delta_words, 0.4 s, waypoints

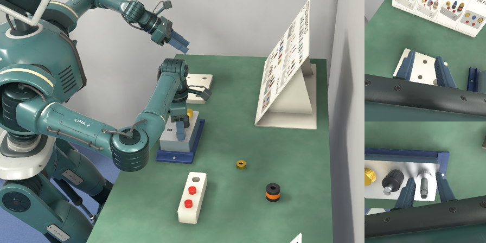R -73 860 1166, 0 100 0, 6 0 -100, 39. L -51 769 1537, 76 65 -5, -7 0 -100, 38. Base. Camera 1799, -5 58 82, 100 8 0

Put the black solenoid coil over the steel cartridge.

R up 42
